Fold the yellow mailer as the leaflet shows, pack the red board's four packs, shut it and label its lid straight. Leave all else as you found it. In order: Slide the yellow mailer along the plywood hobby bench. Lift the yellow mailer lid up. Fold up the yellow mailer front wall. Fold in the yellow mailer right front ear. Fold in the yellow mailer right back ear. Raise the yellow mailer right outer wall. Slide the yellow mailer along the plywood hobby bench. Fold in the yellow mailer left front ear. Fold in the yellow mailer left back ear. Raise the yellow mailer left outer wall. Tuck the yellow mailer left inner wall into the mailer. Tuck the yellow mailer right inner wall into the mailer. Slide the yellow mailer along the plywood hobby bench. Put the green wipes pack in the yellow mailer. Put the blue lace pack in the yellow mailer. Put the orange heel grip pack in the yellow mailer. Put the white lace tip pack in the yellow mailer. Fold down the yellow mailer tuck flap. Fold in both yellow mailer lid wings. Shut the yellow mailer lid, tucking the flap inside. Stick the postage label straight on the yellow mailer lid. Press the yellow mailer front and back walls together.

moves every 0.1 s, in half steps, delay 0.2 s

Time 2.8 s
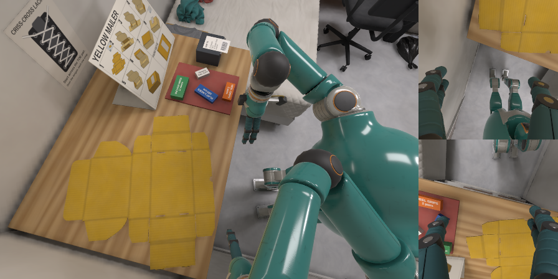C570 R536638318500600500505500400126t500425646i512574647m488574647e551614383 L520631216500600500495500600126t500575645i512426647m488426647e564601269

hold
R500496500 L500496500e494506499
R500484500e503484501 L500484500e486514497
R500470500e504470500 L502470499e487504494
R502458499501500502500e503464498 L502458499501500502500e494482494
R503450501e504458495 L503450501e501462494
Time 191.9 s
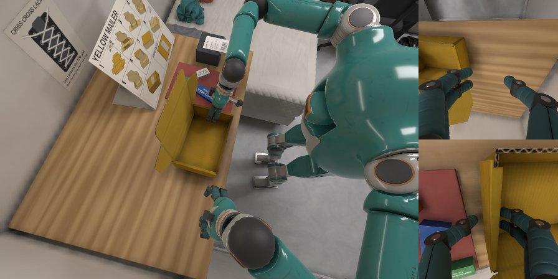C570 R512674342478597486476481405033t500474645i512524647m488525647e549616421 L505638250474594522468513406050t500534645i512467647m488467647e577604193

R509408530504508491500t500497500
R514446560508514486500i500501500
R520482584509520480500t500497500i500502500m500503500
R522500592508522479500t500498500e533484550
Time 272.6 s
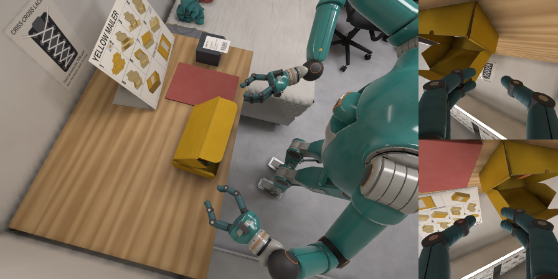C570 R542647352406530482512481403040t500471645i512528647m488528647e616594425 L511648258435531570432517429040t500529645i512472647m488472647e610674215

R502470485477524486500 L478488502493508481500
R502470485477526486500t500497500i500503500m500503500e478480469 L477488505493510481500t500503500i500496500m500496500
R500472486475526487500e480480472 L474490504494510483500
R501470487475526487500 L474490504494508483500t500504500i500496500m500496500
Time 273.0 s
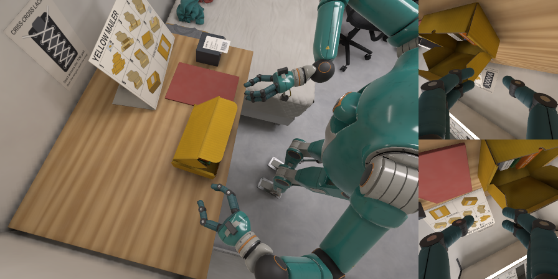C570 R543641349408538494491463407045t500468645i512531647m488530647e612591420 L506646258446543572430523433046t500532645i512469647m488470647e597665207

R503472486477526486500 L475490506493508481500i500497500m500497500
R501470483477524486500t500497500i500503500m500503500 L475490506493510481500t500504500i500496500m500496500
R497474480475524487500 L473494505494510483500
R496476479475526487500 L472494508494508483500t500504500i500496500m500496500
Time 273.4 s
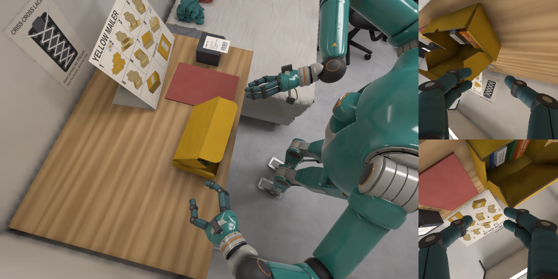C570 R543635346412547504469449420050t500466645i512533647m488533647e608587414 L501643259458554573429530436053t500536645i512465647m488465647e585656203

R496480474477526486500 L470494512493508481500
R493484469477524486500t500498500i500502500m500502500 L468496513493508481500t500504500i500496500m500496500
R487490464477524486500 L466500514494510483500
R482494460475526487500e475502452 L464502518494510483500t500504500i500496500m500496500
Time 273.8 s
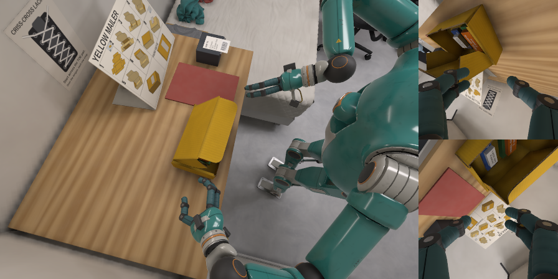C570 R543630341419558511449440438055t500463645i512535647m488535647e604586407 L495642261471563572429537440061t500540645i512461647m488462647e573646203

R478496457475526487500e475502445 L462504522494508483500t500504500i500496500m500496500
R478496453477524486500 L459506525494508483500i500496500m500496500
R478498453477524486500 L459508528493508481500t500504500i500496500m500496500
R477500455475524487500t500498500i500502500m500502500 L459508528493508481500i500496500m500496500
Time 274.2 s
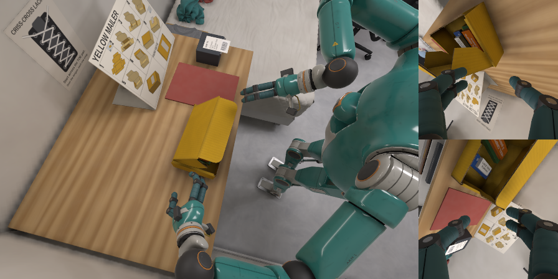C570 R539628333428568514433437461058t500462645i512537647m488537647e598587397 L488643265486569571431544443069t500544645i512457647m488458647e561637207

R477500455475524487500 L459508528494508483500t500505500i500496500m500496500
R477498455475524487500i500502500m500502500 L460508530492508484500i500497500m500497500
R475496452476526489500 L459508528492510484500t500505500i500496500m500496500
R473498449478524488500 L460506530494508483500t500503500
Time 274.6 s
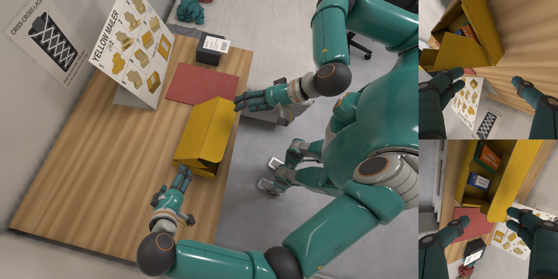C570 R534628322439578514421441486060t500461645i512538647m488538647e594589385 L479645271501573568434552445078t500548645i512453647m488453647e547628218

R466504434482520490500 L465506538494508483500t500504500i500495500m500495500
R458514425484514493500 L473506547494508487500
R460530433e500510420 L490504556496504493500
R470546448498502501500e504516439 L506502558496500498500
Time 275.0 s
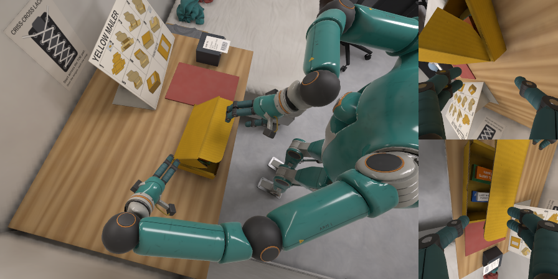C570 R528629310449585510415448510061t500460645i512539647m488539646e591591370 L471647278516575564438558447087t500553645i512449647m488449647e534619236

R496552467501500506500 L511504552
R520552483501498509500 L513504546500500500500
R530554491500498512500 L513504544
R526552493501500513500 L516506544
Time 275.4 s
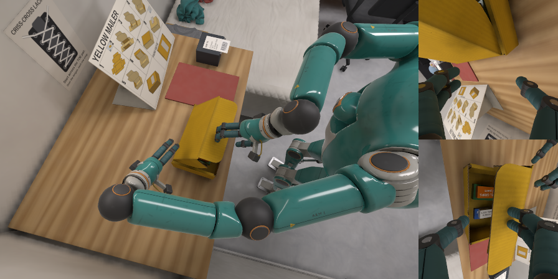C570 R523637298450586510415449515062t500460645i512539647m488539646e592595356 L471648290520576561439559447091t500554645i512447647m488447647e532619244

R516534495 L525516555
L534526566
Rm500498500 L539532563502498499500
L537534552500496500500t500498500i500502500m500502500
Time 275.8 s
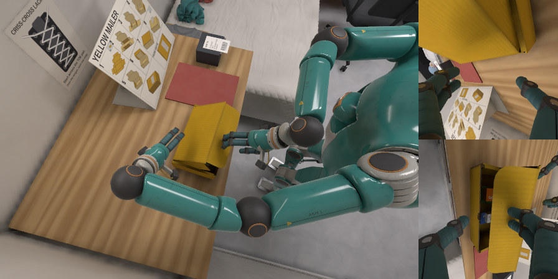C570 R528647297443582510420442514062t500460645i512539647m488540646e591601359 L475650301520576561438558447091t500554645i512447647m488447647e533625245

Rm500497500 L533536531501492502500
L531534511501490502500
R500502500500500500500 L519522500
Rm500497500
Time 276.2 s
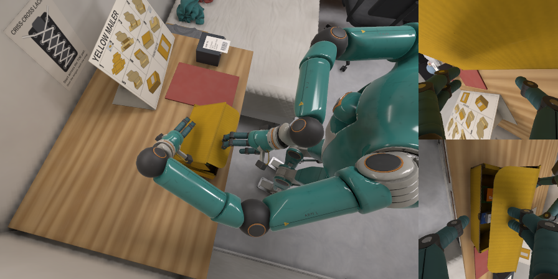C570 R528647297443582510419442514062t500460645i512539647m488540646e591601359 L483657312517577562440558445088t500553645i512448647m488448647e536635243

hold
Lt500500501
hold
R500504500501500502500m500497501
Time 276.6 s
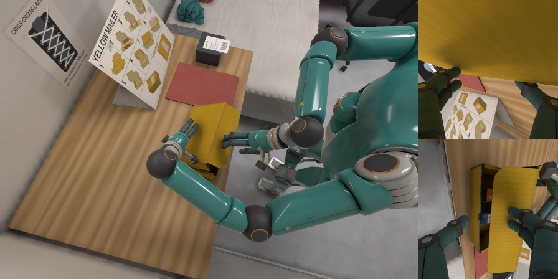C570 R528647297443582510420442514062t500460645i512539647m488539646e591601359 L486660312515576563441558444088t500553645i512448647m488448647e539638240

R503518501503500512500 L501502502498502501500i500501500
R506536499502500522500 L503502501497504502500t500499500
R506544499504500528500e499518503 L503502501496506500500
R506544499505500527500m500498500 L501502502496506500500
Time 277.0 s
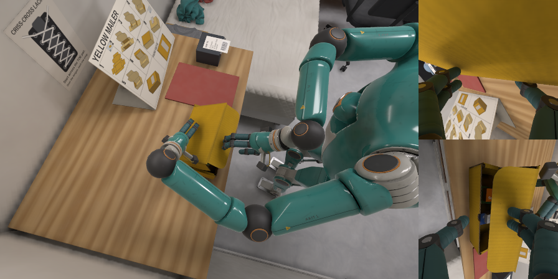C570 R528650297438577511424437513062t500460645i512539647m488539647e591602360 L486660312516577562440557444088t500553646i512448647m488448647e538638241

R498542501503500524500 L501502502497504502500
R490540504503500520500 L501500502498504501500
R484536505502500515500 L501500502498504501500
R478532507501500513500m500499500 L501500502497504502500
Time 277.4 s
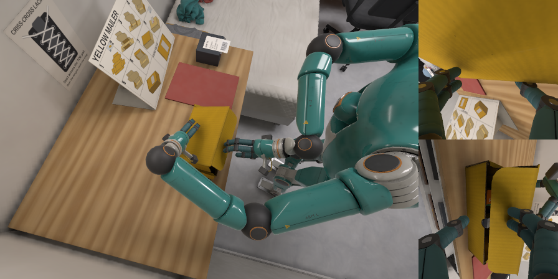C570 R529658296424563513438423511061t500460645i512539647m488538647e591606360 L486660312517579559437555445088t500553646i512449647m488448647e538637242

R475530509501500513500 L500502500495506503500t500498500
R476528508502500511500 L502502499495508503500
R487524506501500506500m500502500 L504502500492508503500
R498522504 L504502500490508504500
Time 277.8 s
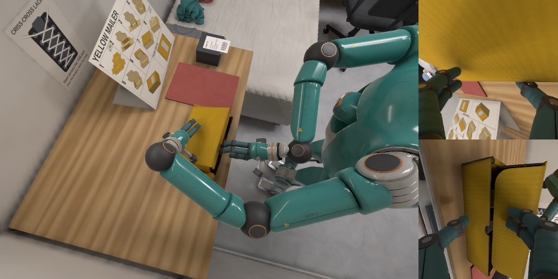C570 R525664298417554514447416509060t500460645i512539647m488536646e591611359 L486660312518581556434552446088t500554646i512449647m488448647e537636243

R506520501m500504500e501506497 L504504500490510506500
R507520500e500504496 L504506500490510506500t500497500
R504512500m500504501 L503506498493506504500
Rm500504501
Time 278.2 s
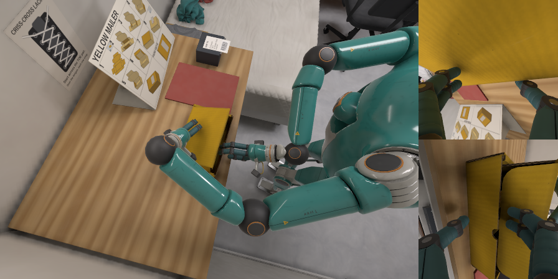C570 R525669298416552515448415509060t500460645i512539647m488536646e592614358 L487661312518585549428546448088t500553646i512448647m488448647e536634244

Rm500504501
Rm500505501
R500498500 L502504499
R519492493m500505501 L502506499495504503500i500502500
R541482491m500505501 L500508500491506508500
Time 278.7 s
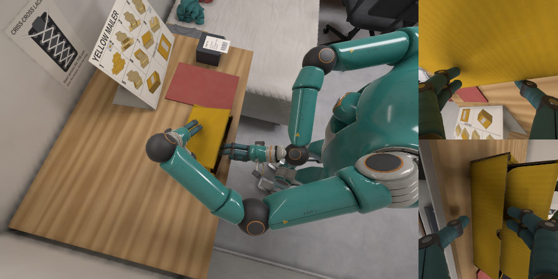C570 R526670297416553515448415509061t500460645i512539647m488537646e592614357 L487661312518586548427544448087t500552646i512448646m488448647e535634245

R546468516 L503510501487508513500
R539456547m500500499e493468554 L504514500483512515500t500501500i500504501
R534450561m500498499e495460564 L506514501485512517500i500505501
R535448560e498460565 L506514501485510517500i500506501
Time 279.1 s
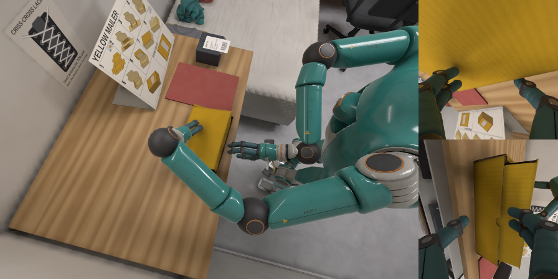C570 R534665299416553514448415509063t500460645i512539647m488542647e591613360 L487662312515590541422537449087t500551646i512446646m488448647e535633245

R536448558e503464564 L504516500485508517500t500501500i500506501
R532450555m500499500e507466560 L503512498486506518500i500507501
R520468535e505478535
R506490513 L501508497496502505500i500507501
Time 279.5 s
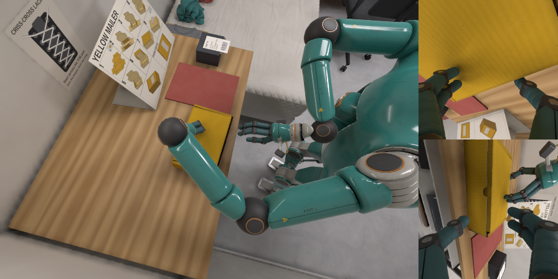C570 R542654312416553514448415509062t500460645i512539647m488540646e591604375 L488664313507595531415522451088t500552646i512446646m488448647e535632245

hold
Li500507501
hold
hold
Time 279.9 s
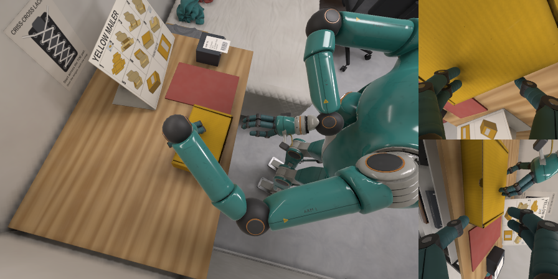C570 R543651315416553515448415509062t500460645i512539647m488539646e592602379 L488664313504596529414518452087t500552646i512447647m488448647e535632245

R487486539499502503500t500502500i500498500m500498500 L493476497
R474470580500502504500t500509499i500494499m500494499 L490448495497498502500t500498500i500506500m500502500
R472462598500502504500t500505500i500495500m500495500e528464591 L492446486494490501500t500495500i500501500m500504500e490456492
R473462600500502504500t500505500i500495500m500495500e533464588 L499464475491484501500t500490500i500503500m500508500e495456477
R473468597t500503501i500496501m500496501e539472584 L498478466491482501500t500499500i500501500m500501500e500470477
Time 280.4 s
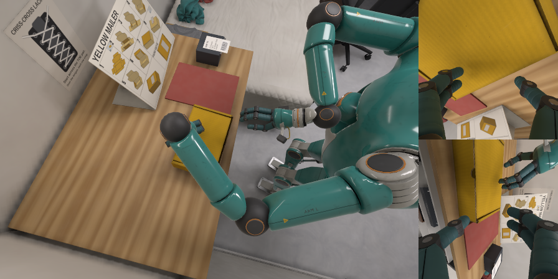C570 R540648324416551516450414509057t500463645i512537646m488537646e593599387 L487659312503596528415517451084t500552646i512453647m488449647e534629245

R474478594502502503500t500504500i500495500m500495500e541482581 L498488466492482498500t500495500i500507499m500505500e502482480
R481486602501502506500t500504500i500496500m500495500e547490579 L496488467490482499500t500501500i500500499m500501500e502476480
R491496607501502506500t500504499i500496499e556496583 L497488469490480499500t500497500i500503500m500505500e502470477
R503504607501502506500t500511498i500492499m500492499e561502579 L499488468491480501500t500500499i500498500m500501500
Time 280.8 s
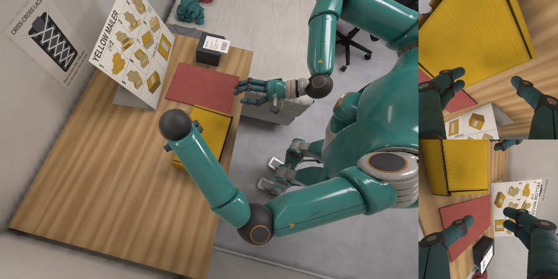C570 R535641345414549517452413509046t500468645i512531647m488532647e602593406 L486653305500598522422514439075t500546646i512456647m488453647e533622241

R511512604501502506500t500502500i500498500m500498500e566508575 L498490466491482501500t500497500i500504500m500504500
R519518602501502506500t500497501i500501500m500501500e570510570 L498492466490482499500t500499500i500501500m500501500e504478483
R523522601501502506500t500497502i500501501m500501501e574512565 L497490469490482499500t500495500i500504500m500504500e504470483
R524522603501502506500t500499501e578514560 L497488469490480499500t500498500i500501500m500502500e504474488
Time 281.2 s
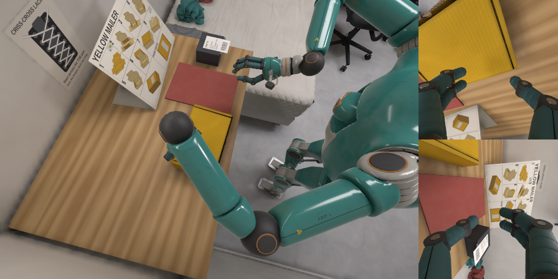C570 R535641369412544519457410509032t500476644i512525646m488525646e615593423 L486650298497599514432508428070t500544645i512457646m488457647e534617236

R524522603501502506500m500499500e583514554 L497490469490480499500t500495500i500505500m500504500
R525526605501502506500e584514547 L496492467491482501500t500499500i500502500m500502500
R522526604500502507500e582512541 L498492466491482501500t500494500i500505500m500505500e504482488
R520526603501502506500e580514533 L500492467490482499500t500498500i500502500m500503500e504478488
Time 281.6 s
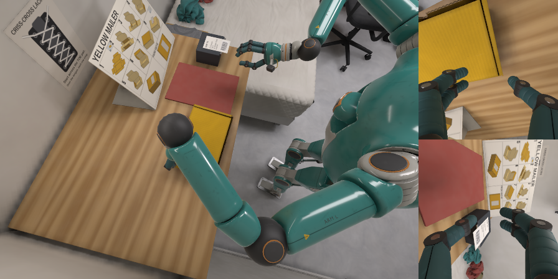C570 R540646391411540520461408508037t500473646i512526647m488527647e633596437 L485648291496600506443503418063t500540645i512460646m488460647e535611233

R515524599501502506500e570514525 L498486466490480499500t500495500i500504500m500504500e505474490
R504540575500502504500e539522513 L497490464490480499500t500499500i500502500m500502500e503480493
R492552547e507532503 L495490465490482499500t500494499i500504499m500504499e506480491
R480556522501500502500e486540497 L495490465491482501500t500499500i500502500m500502500e505480492
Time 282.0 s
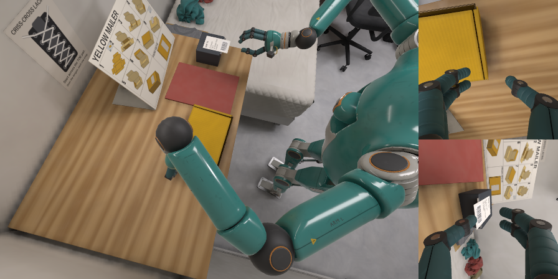C570 R544651414409535522466406508036t500473646i512526647m488526646e650599444 L484646283496600499456497410056t500536645i512464647m488464647e536607230

R479552508e478540495 L497490469491482501500t500495500i500504500m500504500e507482493
R488532503e485524495 L499494479t500501500i500500501m500501500e502488496
L499498494499496498500e502496499
Li500499500m500499500
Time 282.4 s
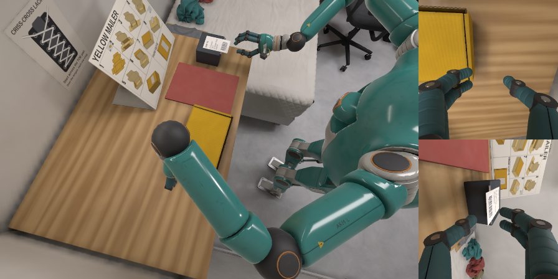C570 R541663421409534522467406508036t500473646i512526647m488526646e649607444 L483644275496600491469490406049t500533645i512467646m488467646e537603228

hold
hold
hold
R479502504t500503500i500498500m500499500
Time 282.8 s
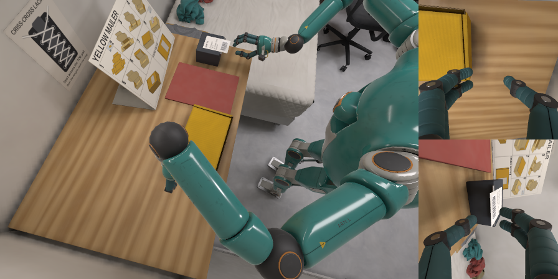C570 R541664421409534522467406508036t500473646i512526647m488526646e648607444 L483644274497600490470490405050t500534645i512467647m488467646e537602229

R460506508t500506498i500495499m500496499
R453506511t500503499i500497499m500498500 L500500500
R457504510500502500500t500508497i500493498m500493498
R475502506t500500501i500499500m500500501
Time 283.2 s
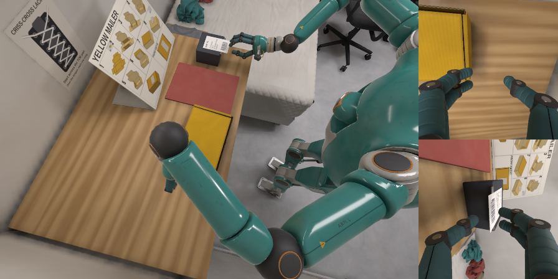C570 R535665422409534523467406508030t500477645i512523646m488524646e645608443 L483644274497599490470490405050t500534645i512467647m488467646e537602229

Rt500504499i500496499m500497499
R500500500t500496502i500503501m500502501
Rt500501501i500498501m500497501
Rt500502501i500497501m500497501
Rt500504500m500496500
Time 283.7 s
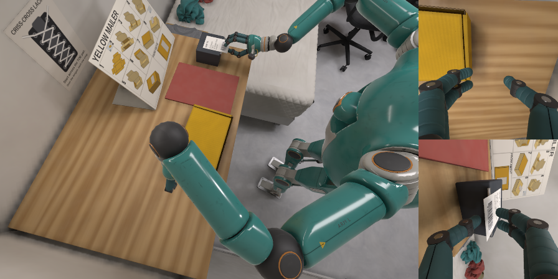C570 R530665423409534523467406508024t500480644i512520645m488522646e642610441 L483644274497599490470490405050t500534645i512467647m488467646e537602229

Rt500504500i500495500m500495500
Rt500504500i500495500m500495500
Rt500504500i500495500m500495500
Rt500504500i500495500m500495500
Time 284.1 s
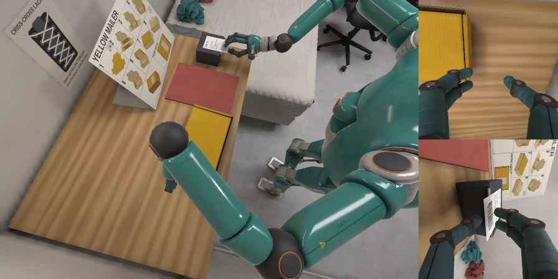C570 R530665423409534523467406508018t500482645i512517646m488518647e641610441 L483644274497599490470490405050t500534645i512467647m488467646e537602229

Rt500504500i500495500m500495500
Rt500504500i500495500m500495500
Rt500504500i500495500m500495500
Rt500504500i500495500m500495500
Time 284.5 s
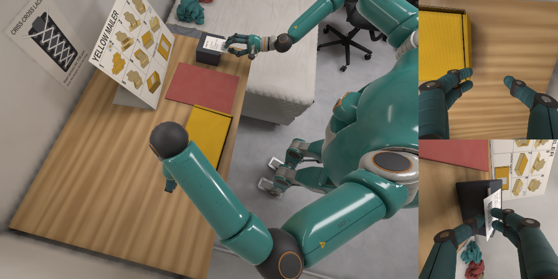C570 R530665423409534523467406508008t500487645i512511647m488512647e641610441 L483644274497599490470490405050t500534645i512467647m488467646e537602229

Rt500504500i500496500m500495500
R500498500t500505500i500499500
R498484501t500509496i500492496m500493496e498482501
R498468501t500518490i500484492m500485492e501472502
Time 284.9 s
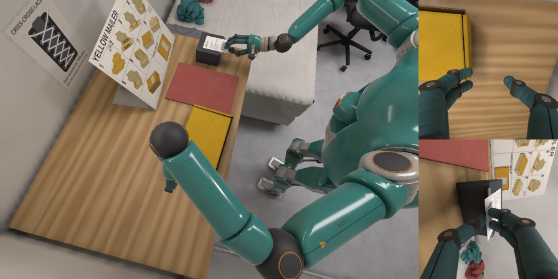C570 R531665423409534523467406508000t500490646i512507647m488508647e642610441 L483644274497599490470490405050t500534645i512467647m488467646e537602229

R500460500t500524484i500479488m500479488e507470503
R504456500t500523485m500480489e509468504
R509450499i500479489m500480490e512464504
R510444496t500521487e518460506
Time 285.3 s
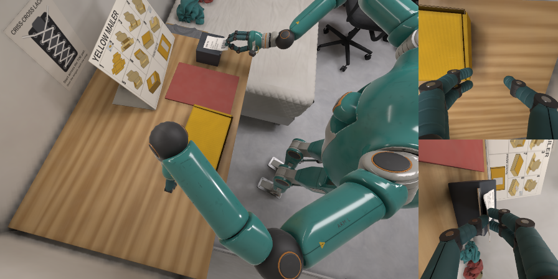C570 R530660423409534523467406508000t500494644i512506646m488506646e642605442 L483643274497600491470490405050t500534645i512467647m488467646e537602228

R511440498m500481490e519456504
R512444500e518460503
R507466500
R503488501t500518490i500481490m500482491
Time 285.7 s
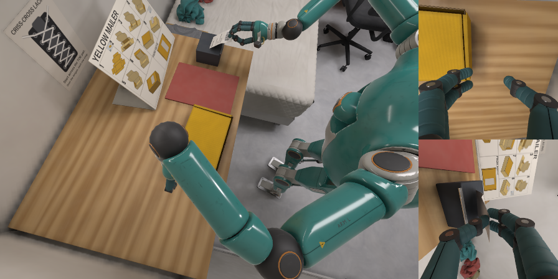C570 R532648423409534523467406508000t500494644i512506646m488505646e645597443 L483644274497599490470490405050t500534645i512467647m488467646e537602229

Rt500513493i500484492m500486493
hold
R497500492
R491500451
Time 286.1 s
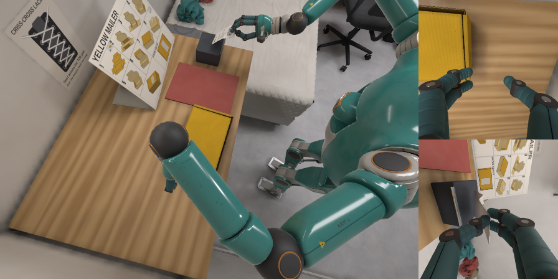C570 R534643423409534523467406508000t500495643i512506647m488505646e647593443 L483644274497599490470490405050t500534645i512467647m488467646e537602229

R483500409e437506475
R479500391e426504468
R479498391500502500500e421506460
R480498392e418508452
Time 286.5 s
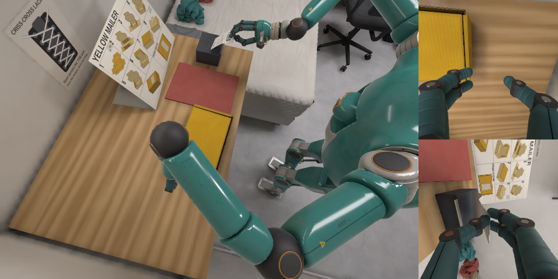C570 R532643413409534523467406508000t500495643i512506647m488505646e640594440 L484643275497599490470490405050t500534645i512467647m488467646e537602229

R479500391e419510447
R476500390e419512438
R474500391500502500500e420512429
R474502391e425514422
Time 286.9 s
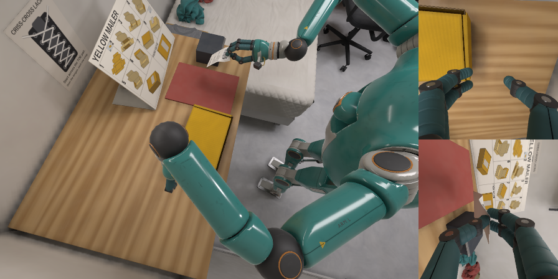C570 R527643389409534524467406509000t500495643i512506647m488505646e623596430 L483644274497599490470490405050t500534645i512467647m488467646e537602229

R473500389e432514418
R474500391e438512412
R474496391t500513494i500483492e444512407
R476496390500502500500e451512403
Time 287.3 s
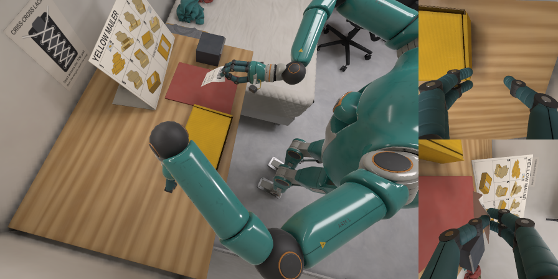C570 R521643365409534525467406509000t500495643i512506647m488505646e606599413 L483643274497599490470490405050t500534645i512467647m488467646e537602229

R478498389e458512399
R478498389e466512396
R476500390e475512395
R477502392e482514396
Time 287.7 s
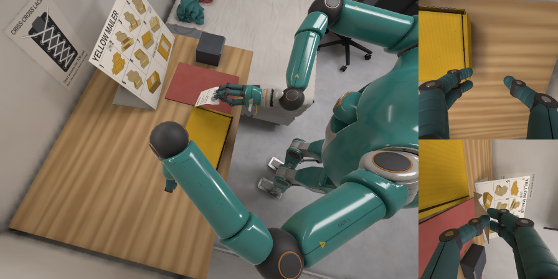C570 R516643340410534526467406509000t500494644i512505647m488505646e595602392 L483644274497599490470490405050t500534645i512467647m488467646e537602229

R481502401500500500500t500514493i500483491m500485493e490514400
R489502441t500517491i500481489m500483491e497508438
R497498480t500519490i500479488m500482490
Rt500518490i500480488
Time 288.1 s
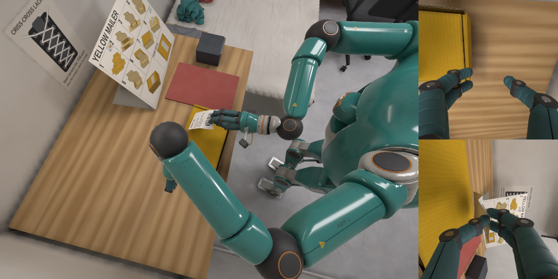C570 R511643317410534526467406509000t500494644i512505647m488505646e591605369 L483644274497599490470490405050t500534645i512467647m488467646e537602229

Rt500513494i500484491m500486493
hold
hold
R499518498500502500500
